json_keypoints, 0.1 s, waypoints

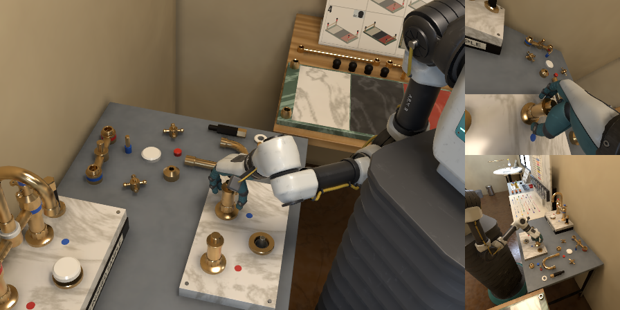R 289 -346 85, 0 0 -100, 29 -96 0, 54, tips 15 12 124, 24 81 126, 6 81 126, -10 40 66, -21 38 59. Base. Camera 701 304 938, -39 -62 -69, -88 46 8
{"arm": {"points": [289.8, -346.4, 205.2, 278.2, -310.7, 85.3, 300.2, -381.8, 85.1], "thumb": [14.7, 11.7, 124.2], "index": [23.7, 81.3, 125.5], "middle": [6.3, 81.1, 125.7], "ring": [-10.1, 40.5, 66.1], "little": [-21.2, 38.4, 59.2]}, "base": [0.0, 0.0, 0.000]}

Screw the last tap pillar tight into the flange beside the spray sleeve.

{"arm": {"points": [290.0, -346.3, 204.2, 268.3, -315.3, 84.4, 310.8, -377.0, 84.1], "index": [23.6, 81.9, 125.5], "middle": [6.3, 80.9, 125.7], "ring": [-10.1, 40.5, 66.3], "little": [-21.1, 38.9, 59.6]}, "base": [-0.2, -0.5, 0.001]}
